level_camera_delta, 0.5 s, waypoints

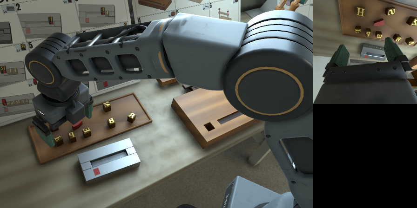R -122 517 348, 0 100 0, 62 0 78, 94. Camera 1389, 12 76 63, 99 -15 0

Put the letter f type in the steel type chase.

R484525500500514500448
